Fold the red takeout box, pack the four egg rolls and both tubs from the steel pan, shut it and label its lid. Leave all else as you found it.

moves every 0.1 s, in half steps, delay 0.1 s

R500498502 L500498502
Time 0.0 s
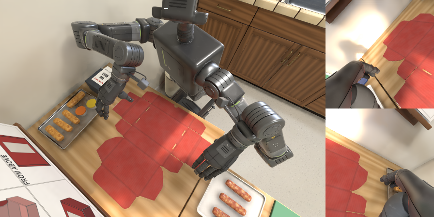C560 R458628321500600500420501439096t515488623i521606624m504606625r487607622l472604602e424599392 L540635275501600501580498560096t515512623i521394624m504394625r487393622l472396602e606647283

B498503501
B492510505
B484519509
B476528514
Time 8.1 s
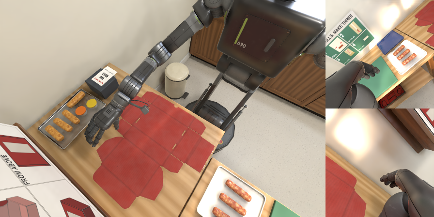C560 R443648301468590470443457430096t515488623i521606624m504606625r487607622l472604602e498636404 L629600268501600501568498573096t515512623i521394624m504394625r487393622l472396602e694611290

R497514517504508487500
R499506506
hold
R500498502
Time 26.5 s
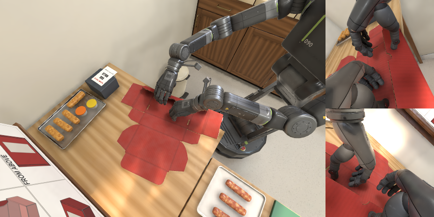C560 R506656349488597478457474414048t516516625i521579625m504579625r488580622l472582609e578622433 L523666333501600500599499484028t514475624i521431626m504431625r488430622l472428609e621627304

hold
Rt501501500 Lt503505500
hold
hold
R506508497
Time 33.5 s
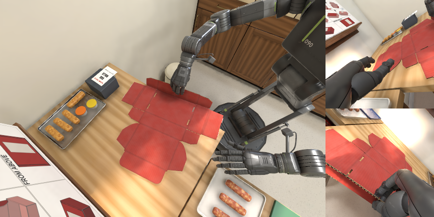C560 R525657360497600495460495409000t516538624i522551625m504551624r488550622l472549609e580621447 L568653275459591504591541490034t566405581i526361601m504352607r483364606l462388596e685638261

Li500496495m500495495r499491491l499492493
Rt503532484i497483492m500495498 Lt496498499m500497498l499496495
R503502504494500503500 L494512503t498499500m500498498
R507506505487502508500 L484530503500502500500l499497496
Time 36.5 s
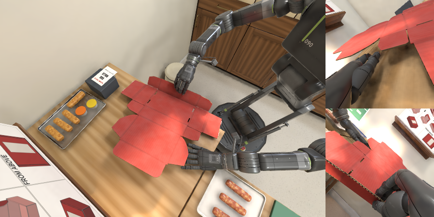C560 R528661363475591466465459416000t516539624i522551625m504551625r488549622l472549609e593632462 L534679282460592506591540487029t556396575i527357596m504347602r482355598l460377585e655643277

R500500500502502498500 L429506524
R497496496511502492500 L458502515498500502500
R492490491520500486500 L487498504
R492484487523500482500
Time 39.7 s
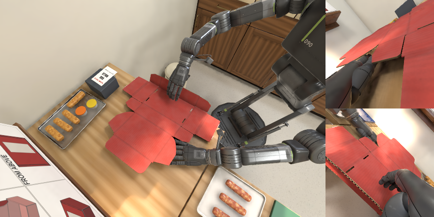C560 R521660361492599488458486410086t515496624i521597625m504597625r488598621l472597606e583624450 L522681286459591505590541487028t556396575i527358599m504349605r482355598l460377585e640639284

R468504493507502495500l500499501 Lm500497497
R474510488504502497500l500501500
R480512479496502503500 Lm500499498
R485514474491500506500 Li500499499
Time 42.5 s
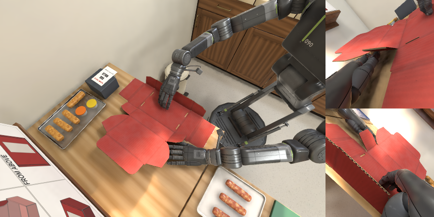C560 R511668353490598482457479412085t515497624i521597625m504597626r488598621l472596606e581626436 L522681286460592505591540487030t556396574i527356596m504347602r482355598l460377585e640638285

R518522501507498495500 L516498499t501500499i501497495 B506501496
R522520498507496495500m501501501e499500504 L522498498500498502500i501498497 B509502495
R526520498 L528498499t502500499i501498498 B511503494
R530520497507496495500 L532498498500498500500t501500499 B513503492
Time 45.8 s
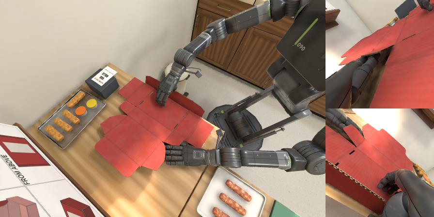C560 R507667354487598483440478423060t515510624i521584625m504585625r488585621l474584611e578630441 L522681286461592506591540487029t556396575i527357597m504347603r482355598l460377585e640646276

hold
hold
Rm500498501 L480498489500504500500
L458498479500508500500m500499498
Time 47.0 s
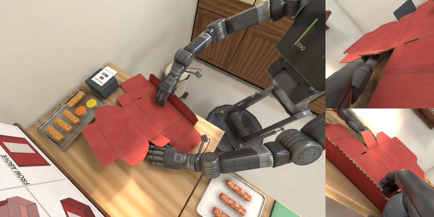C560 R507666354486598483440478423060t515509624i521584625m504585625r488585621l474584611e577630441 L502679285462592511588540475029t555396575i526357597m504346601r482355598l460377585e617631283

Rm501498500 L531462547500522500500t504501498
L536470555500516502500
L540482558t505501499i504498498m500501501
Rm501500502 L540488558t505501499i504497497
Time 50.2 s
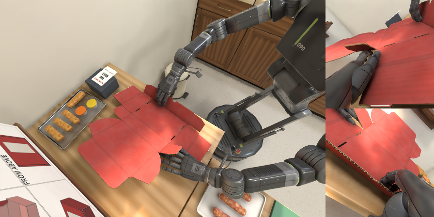C560 R507667354487598483440479423064t516509624i521586625m503590627r488585621l474583611e577629441 L521671271464592516584540462033t556397575i534351587m504347602r482355598l460377585e634632265

Ri500499500m501494497 L497440438t500499499i497498498
Rm500497498 L500476476500502500500t499499499i494500502
Rm501500500 L502496500t501500499i494504507
Li496506509
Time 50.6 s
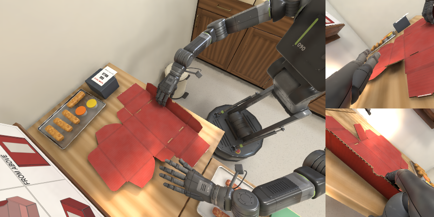C560 R507667354487598484440479423059t515509624i521584625m504583625r488585621l474584611e577629441 L521662261464591518582540460033t555396575i530349587m504347602r482355598l460377585e631627263

Lt501500499i498506508
hold
L502500502
R501498504
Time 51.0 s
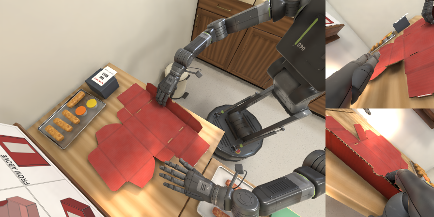C560 R507667354487598484440479423060t515509624i521584625m504584626r488585621l474584611e577629441 L521662261464591518582540460030t555396574i527356596m504347602r482355598l460377585e631627263

hold
R503498504
hold
hold
hold
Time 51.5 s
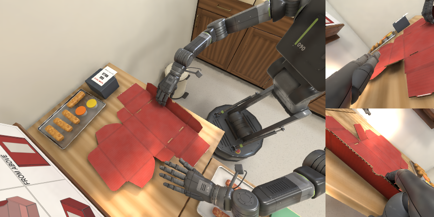C560 R507667354487598484440479423060t515509624i521584625m504584626r488585621l474584611e577629441 L521662261464591518582540461029t556396574i527356596m504347602r482355598l460377585e631627263

R503480491t500505500i500495500m500495500r500496500
R506466479500502500500r500495500l499497499
R518462460504508497500t500505500i500495500m500495500r500495500l499496499
R530470450507512495500t501500500i500499500m500499500r500496500 L502498502
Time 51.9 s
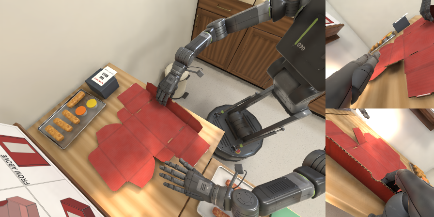C560 R508662351487598484439480424052t515513624i521580625m504580626r488581621l473582611e577628440 L521662261464591518582540460029t556396574i527356596m504347602r482355598l460377585e631627263

R537472443509516492500t501507500i500496500m500498500
R537478447509516492500t500501500i500498500l500502499
R524484465505510495500t500504500i500497500l500500499
Rt499500500i500499500
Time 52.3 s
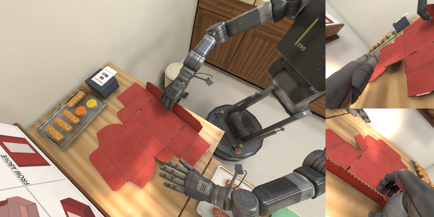C560 R515658340491599491430487429046t515517624i521577625m505578626r488578621l473580609e575627430 L521662261464591518582540461029t556396574i527356596m504347602r482355598l460377585e631628263

Rl500499500
hold
hold
hold
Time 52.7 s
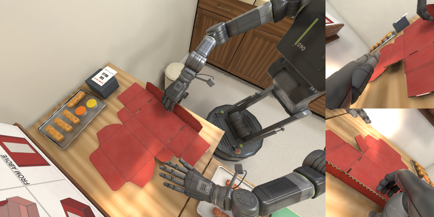C560 R515657339492599492430488430045t515517624i521576625m505577626r488578621l473580609e574627428 L521662261464591518582540460029t556396574i527356596m504347602r482355598l460377585e631628263

R495498495509500492500t500505500i500495500m499495500r500495500l500494500
R490496492516500485500
R498494498503500495500i500495500m500494500r500495500l500495500
R510498508490500510500t500504500i500495500m500494500r500495500l500495500
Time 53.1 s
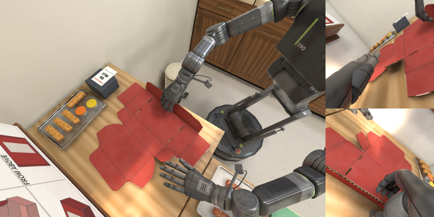C560 R514657338498600498429497429037t515521624i521572625m504573626r488574621l473574609e572624424 L521662261464591518583540461029t556396574i527356596m504347602r482355598l460377585e631628263

R512500512488500512500t500504500i500495500m500494500r500495500l500495500
Rt500504500i500495500m500494500r500495500l500495500
Rt500504500i500495500m500494500r500495500l500495500
Rt500504500i500495500m500494500r500495500l500495500
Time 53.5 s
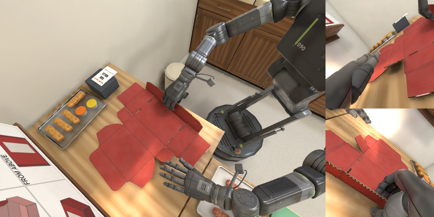C560 R516657340492599491430488430026t515525624i521566625m504566626r488568621l472569609e574627428 L521662261464591517582540460029t556396574i527356596m504347602r482355598l460377585e631628263

Rt500505500i500495500m500494500r500495500l500495500
Rt500505500i500495500m500494500r500495500l500495500
R503498504t500505500i500495500m500494500r500495500l500495500
Rt500505500i500495500m500494500r500495500l500495500
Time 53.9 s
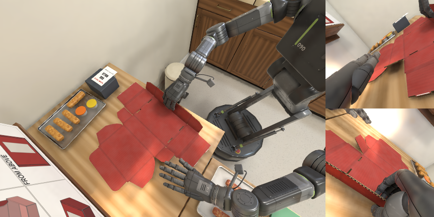C560 R515657339492599492430488430014t515531625i521560626m504559626r488562622l472562609e574627428 L521662261464591518582540461029t556396574i527356596m504347602r482355598l460377585e631628263

Rt500505500i500494500m500494500r500495500l500495500
Rt500505500i500494500m500494499r500495500l500495500
Rt500505500i500494500r500495500l500495500
Rt500502499i500498499m500499499r500494500l500494500
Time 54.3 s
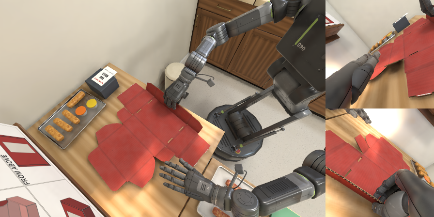C560 R516657339492599492430488430003t515535625i521554626m504552626r488556622l472556609e574627428 L521662261464591518582540461029t556396574i527356596m504347602r482355598l460377585e631628263

Rt501514495i499494497m501496498r500492500l500494500
R503498506500498500500t503525489i499488494m501492496e495494507 L509496505500498500500
R506498521500490500500t504531485i498485492m501490495r500495498 L537496512500490500500
R510496537500484500500r501494497l501499500 L567496523500484500500
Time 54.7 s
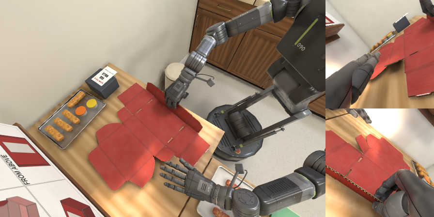C560 R516658341492599492432488428000t515538624i520551625m504551625r487549622l472550609e574627431 L524663262463592516584540463029t556396574i527356596m504347602r482355598l460377585e636630261

R514494546500480500500i500485493 L582494528500480500500
R515496552500476500500r501496498 L598496538500476500500
R515500560500470500500t503529486i503484493 L614498547500474500500
R516500566500468500500i503482492r500498499 L623496554500472500500
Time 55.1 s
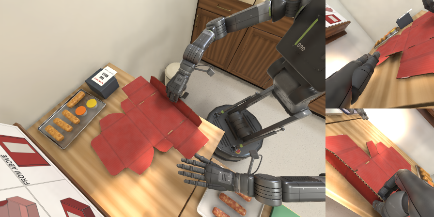C560 R518657349493599491443488419000t516540623i517552625m504550625r488547621l473549609e575626439 L541662267461592510588540475029t556396574i527356596m504347602r482355598l460377585e654633254

R514498569498466498500 L623494552502472500500e621524507
R510496547498476498500 L583494534502480500500e580524517
R504498522 L533496513
R500500502t500527487
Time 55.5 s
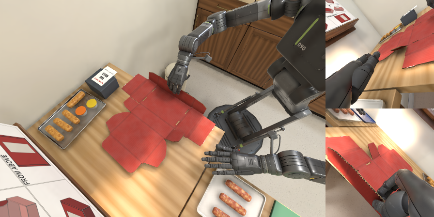C560 R521657361495599488460487409000t517540623i519553625m505550625r488546620l473549609e577624450 L562661276459591504591541491029t556396574i527356596m504347602r482355598l460377585e679637254

R498500498502500500500
L500498500
hold
L500498502
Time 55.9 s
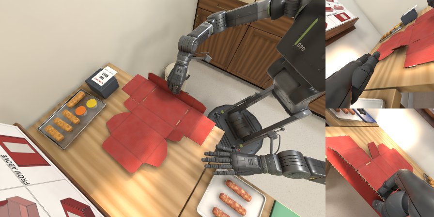C560 R521657360495599489460488409000t517540623i519553625m505550625r488546620l473549609e577624450 L561662275460592504591540491029t556396574i527356596m504347602r482355598l460377585e679637254

R505502505494500503500 L483508495500504500500
R506506509487500508500 L461522486500510500500
R506508513484500513500 L448530483500514500500
R506510513484500513500t499527487i500481491m500492496 L446532483500514502500
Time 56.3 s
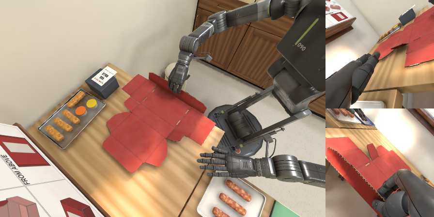C560 R521658361489598482461479410000t517540623i519553625m505550625r488546620l473549609e580627454 L554666273461592507590540485029t556396574i527356596m504347602r482355598l460377585e672635253

R506512513484500513500 L448530483498514502500
R506512511484500513500 L446528483498514500500
R506514511484500511500 L447528487500512500500
R506514509484500511500t497527487i498482492 L448530493500512502500
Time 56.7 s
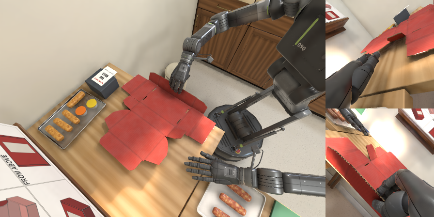C560 R522659363481593470464465414000t518540623i522553625m504549625r488546620l473549609e586631460 L543673269461592510588540476029t556396574i527356596m504347602r482355598l460377585e660633253

R506514509484500513500 L454536504500508502500
R506512511484500513500 L458538515
R503508508489500508500t497527486i501480490m501493496 L474528517
L489510508
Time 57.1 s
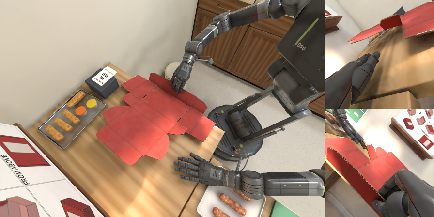C560 R523661364473588460467453418000t516540623i518553625m503550625r488546620l473549609e591634464 L535680271461591512587541473029t556396574i527356596m504347602r482355598l460377585e651637259

R500504502
R500504502500500500500i499481491
hold
hold
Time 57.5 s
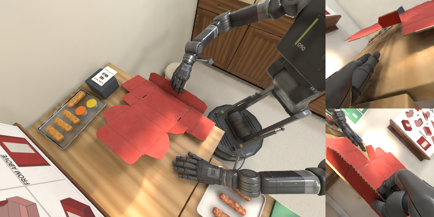C560 R523661364473587460467452418000t517540623i521553625m504550625r488546620l473549609e591634464 L534680271461591512587541473029t556396574i527356596m504347602r482355598l460377585e650637259

hold
Rt496527487
hold
L500498500
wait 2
Rt495527487 L469498520
L437498537
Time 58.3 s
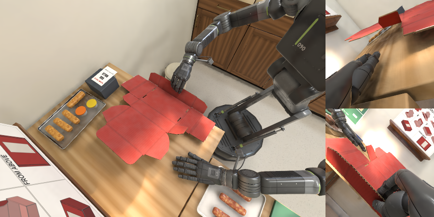C560 R523661364473587460467452418000t517540623i520553625m504550625r488546620l473549609e591634464 L534680271461591512587541473029t556396574i527356596m504347602r482355598l460377585e650637259

L423498548
L427500547
L427498547
Rt494527486r501500500 L425498546
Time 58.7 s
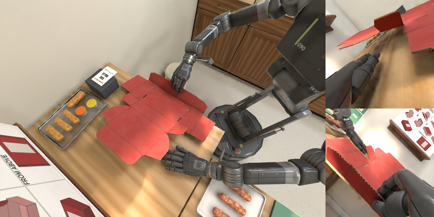C560 R523661364473587460467452418000t516540624i520553625m504550625r488546620l473549609e591634464 L520680280461591512587541473029t556396574i527356596m504347602r482355598l460377585e636637268

L425500546
R500502500502500500500 L430502543
R499498494509500494500 L456500528
R496494490518500487500
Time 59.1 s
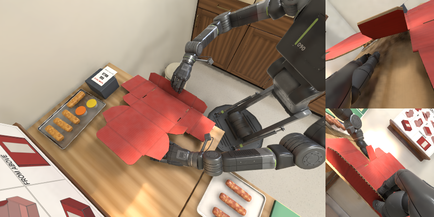C560 R523661364473588460467453418000t516540623i520553625m504550625r488547621l473549609e591634464 L504681289461591512587541473029t556396574i527356596m504347602r482355598l460377585e619632281

R494490489524500484500
R494490489524500484500
R494490489523500482500
R494488489522500484500
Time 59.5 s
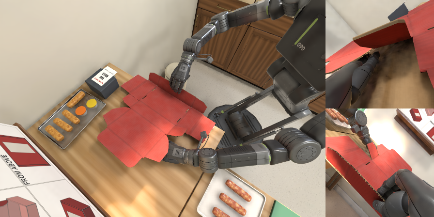C560 R522659363482595473463468413000t516540623i520553625m504550625r488547621l473549609e585630459 L502681291461591512587541473029t556396574i527356596m504347602r482355598l460377585e617631283

R497490492513500492500
hold
hold
R502496502500498500500
